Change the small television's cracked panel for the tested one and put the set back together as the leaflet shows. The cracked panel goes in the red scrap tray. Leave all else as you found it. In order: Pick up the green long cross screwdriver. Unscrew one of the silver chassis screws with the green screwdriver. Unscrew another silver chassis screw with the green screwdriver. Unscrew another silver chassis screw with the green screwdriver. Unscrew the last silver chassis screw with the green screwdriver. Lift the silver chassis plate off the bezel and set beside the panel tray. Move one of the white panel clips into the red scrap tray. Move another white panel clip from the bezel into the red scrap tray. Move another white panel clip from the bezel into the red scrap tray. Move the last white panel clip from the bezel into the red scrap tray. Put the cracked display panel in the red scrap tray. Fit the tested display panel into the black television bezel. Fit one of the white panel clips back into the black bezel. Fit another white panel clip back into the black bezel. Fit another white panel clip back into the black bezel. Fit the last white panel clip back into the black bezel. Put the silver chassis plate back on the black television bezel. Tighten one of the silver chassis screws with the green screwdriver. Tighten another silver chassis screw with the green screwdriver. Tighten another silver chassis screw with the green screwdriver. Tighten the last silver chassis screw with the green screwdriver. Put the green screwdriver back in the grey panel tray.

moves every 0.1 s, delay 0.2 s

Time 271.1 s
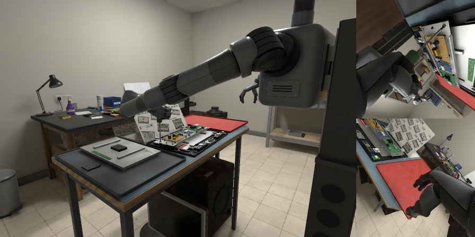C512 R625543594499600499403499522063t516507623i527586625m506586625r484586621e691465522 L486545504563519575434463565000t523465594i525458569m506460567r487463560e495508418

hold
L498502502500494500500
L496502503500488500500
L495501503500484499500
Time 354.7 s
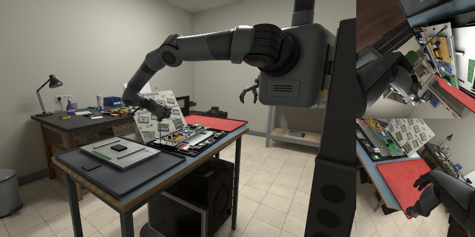C512 R625543594499600499403499523063t516507623i527586625m506586625r484586621e691465522 L486545503562522575434463566000t523465594i525459568m506461566r487462559e494474433

L500503500
hold
hold
hold
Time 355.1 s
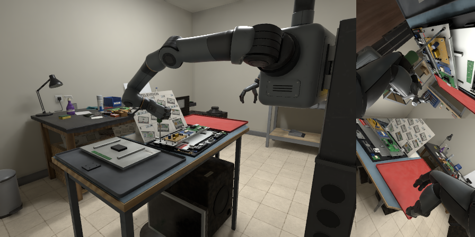C512 R625543594499600499403499523063t516507623i527586625m506586625r484586621e691465522 L486546503562522575434463565000t523465594i525459568m506461566r487463559e495476434

L496501503500492500500
L494502506500484500500
L493502505500481500500
L493502504500480499500m500498498
L492502504500480499500m500497498
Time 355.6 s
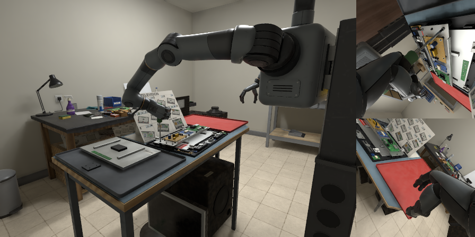C512 R625543594499600499403499523063t516507623i527586625m506586625r484586621e691465522 L484546505553522582427463558000t523465594i525459568m506461566r487463559e493473431

L491502504500481500500r500499500
L491502502500481500500m500497497
L491503501501480499500m500497496
L491503501501480499500m500498495
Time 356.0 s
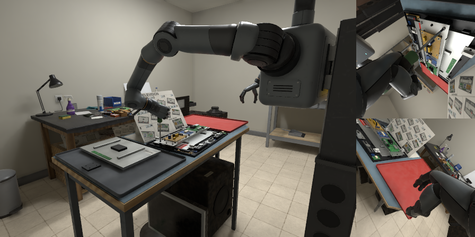C512 R625543594499600499403499523063t516507623i527586625m506586625r484586621e691465522 L480546507528523593414463535000t523465594i525459568m506460566r487462560e491466423

L491503500500481500500
L491503500501481500500
L491503500501480500500m500500498r500501500
L492503498500480499500m500500497
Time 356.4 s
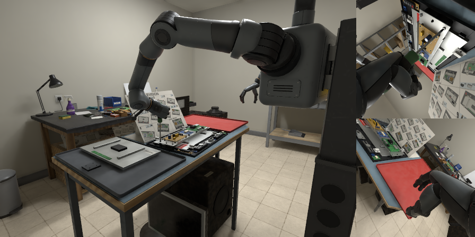C512 R625543594499600499403499523063t516507623i527586625m506586625r484586621e691465522 L475546508500523597408463508000t523465594i525459568m506460566r487462559e489460416

L491503497501481499500m500500496r500501499
L491503497501481500500m500499495r500500499
L491502496501481500500m500499494
L492502497501480500500r500499499
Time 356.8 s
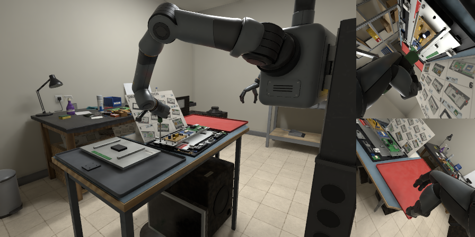C512 R625543594499600499403499523063t516507623i527586625m506586625r484586621e691465522 L470546508472523593409463481000t523465594i525459568m506460566r487463559e489458408

L492502498501480500500
L492502496501481500500
L492502495501481500500
L492502495501483500500
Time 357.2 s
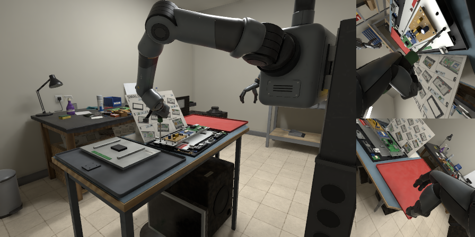C512 R625543594499600499403499522063t516507623i527586625m506586625r484586621e691465522 L466546507446523581418463456000t523465594i525459568m506460566r487463559e488460400

L493502494501486500500e499532475
L495501494502488500500e500519487
Re501502500 L494501494502486501500
L494501495501484501500
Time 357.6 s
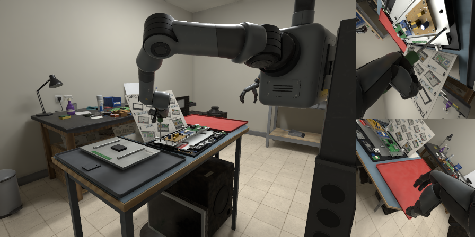C512 R625543594499600499403499523063t516507623i527586625m506586625r484586621e691465522 L462546504428523565432463437000t523465594i525459568m506461566r487463559e486472389

L494501494500482501500
L494501493500481501500
L494501492500480501500
L495501491501480501500
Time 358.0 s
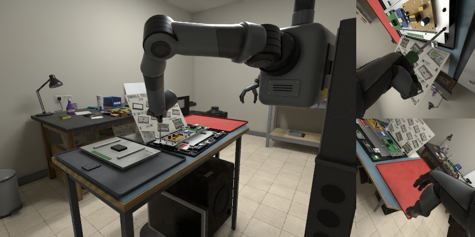C512 R625543594499600499403499523063t516507623i527586625m506586625r484586621e691465522 L459546501415523547447463423000t523465594i525459568m506461566r487463559e486471391

L497501491500480501500e500499518
Re500500500 L497501491500479501500e500499519
L497501491500479501500e500502519
Re499497500 L498501491500480501500
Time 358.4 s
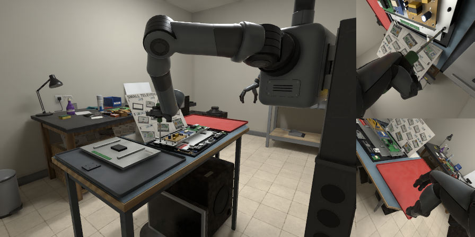C512 R625543594499600500403499522063t516507623i527586625m506586625r484586621e691466522 L457546496405523521471463411000t523465594i525459568m506461566r487463559e486470397

L500501490500480500500
L500501490500480501500
L500501491500480501500
L502501492500480501500
